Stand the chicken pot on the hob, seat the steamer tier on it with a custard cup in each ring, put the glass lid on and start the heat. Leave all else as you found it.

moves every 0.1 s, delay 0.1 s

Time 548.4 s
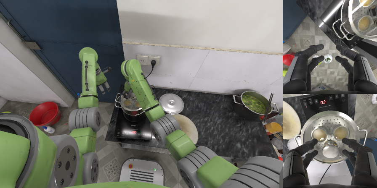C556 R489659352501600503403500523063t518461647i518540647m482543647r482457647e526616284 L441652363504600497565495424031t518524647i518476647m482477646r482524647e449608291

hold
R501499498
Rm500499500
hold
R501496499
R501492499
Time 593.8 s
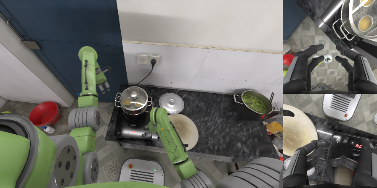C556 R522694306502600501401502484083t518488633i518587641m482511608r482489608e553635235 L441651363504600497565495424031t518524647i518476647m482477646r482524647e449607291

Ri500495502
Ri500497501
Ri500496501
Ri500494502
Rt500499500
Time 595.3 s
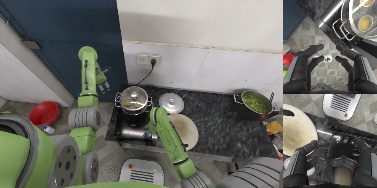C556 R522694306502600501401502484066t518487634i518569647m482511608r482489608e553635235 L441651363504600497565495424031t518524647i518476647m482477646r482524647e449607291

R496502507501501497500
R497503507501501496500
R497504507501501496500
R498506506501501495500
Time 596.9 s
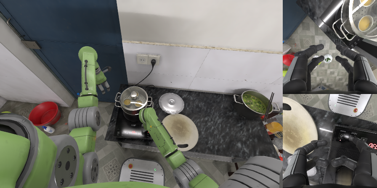C556 R520706313518598504402518489066t518487635i518569647m482511608r482489608e548637244 L441651363504600497565495424031t518524647i518476647m482477646r482524647e449607291

hold
hold
R502502499e500507500
R503504499
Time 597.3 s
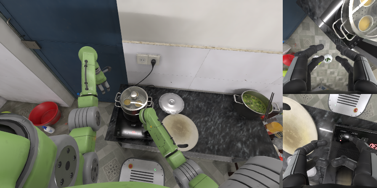C556 R520706313518598504402518489066t518487635i518569647m482511608r482489608e548637244 L441651363504600497565495424031t518524647i518476647m482477646r482524647e449607291

R502505500
R501505500
R501507499
R500506499
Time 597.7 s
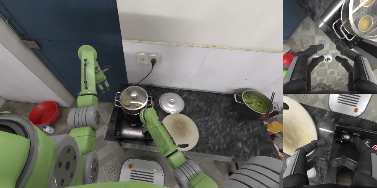C556 R521707313518598504402518489066t518487635i518569647m482511608r482489608e548638244 L441649363504600497565495424031t518524647i518476647m482477646r482524647e449606291

hold
R501504499i500501500
Ri500502500
Ri500503500
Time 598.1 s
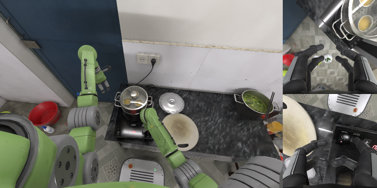C556 R520708314516599503402517488065t518487635i518568647m482511608r482489608e548638245 L441649363504600498565495424031t518524647i518476647m482477646r482524647e449606292

Ri500504499
R501505498
R501507499i500505499
Ri500505499
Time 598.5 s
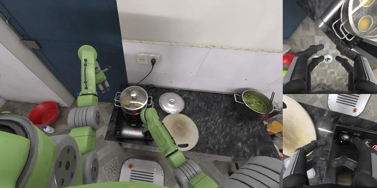C556 R520708314516599503402516488065t518487635i518569647m482511608r482489608e548638245 L441649363504600497565495424031t518524647i518476647m482477646r482524647e449606292

Ri500506499
hold
Ri500506498
Ri500506498
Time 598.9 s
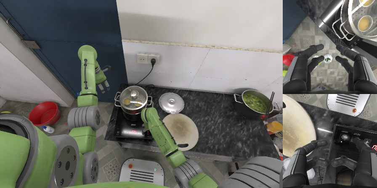C556 R520708314515599503402515488066t518487635i518569647m482511608r482489608e548638245 L441649363504600497565495424031t518524647i518476647m482477646r482524647e448606292

Ri500504499
hold
hold
hold
hold
hold
Ri500502499
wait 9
R501500498i500501500
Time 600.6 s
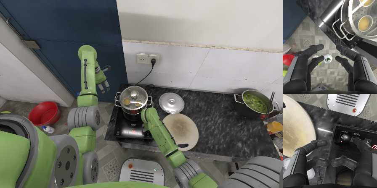C556 R520708314515599503402515488066t518487635i518569646m482511608r482489608e548638245 L441649363504600497565495424031t518524647i518476647m482477646r482524647e449606292

R501495498
R500491498
R500489498
R500492498
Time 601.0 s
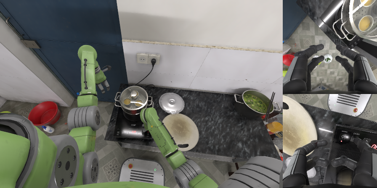C556 R521706313517598503402518489067t518487635i518570646m482511608r482489608e549638244 L441649363504600497565495424031t518524647i518476647m482477646r482524647e449606291

hold
hold
hold
hold
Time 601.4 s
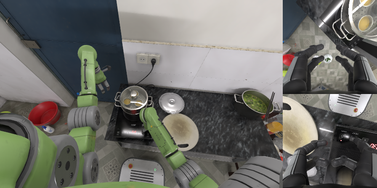C556 R520704313518598504402518489067t518487635i518570646m482511608r482489608e548638244 L441649363504600497565495424031t518524647i518476647m482477646r482524647e449606291

hold
R508498498
R516497497
R521499496
